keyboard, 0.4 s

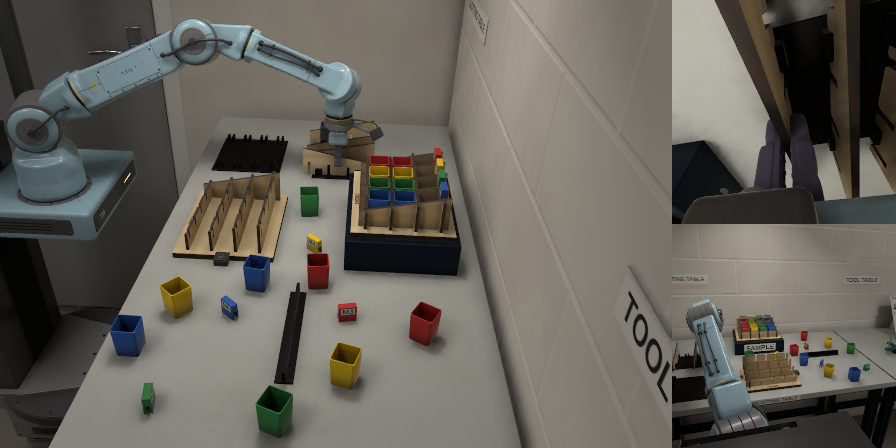R 20 687 1319, 0 100 0, 6 0 100, 5. Base. Camera 731, 1 55 83, 100 -2 0

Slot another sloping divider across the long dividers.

> a3 r38 s3 q2 x5
